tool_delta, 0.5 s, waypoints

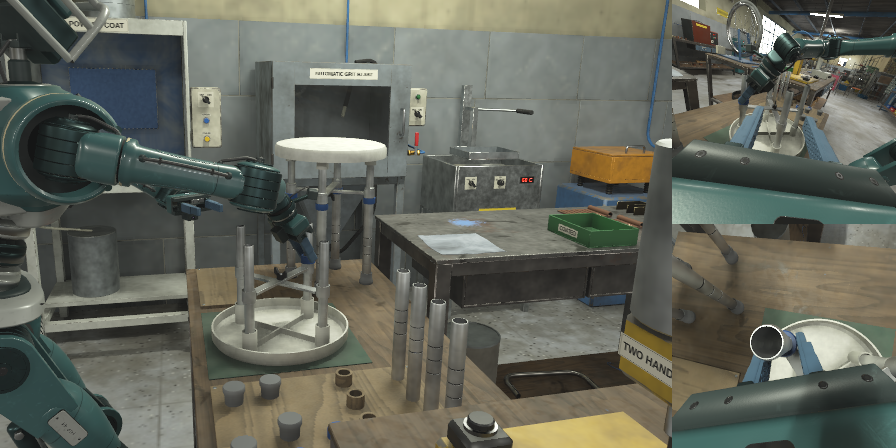R -61 441 1412, 41 85 32, 61 0 -79, 33. L -322 357 1514, 68 0 -73, -73 0 -68, 56. Base. Camera 607, 1 25 97, 100 -2 0

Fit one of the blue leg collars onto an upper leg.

R500499499500501501518 L500500500 B500500500
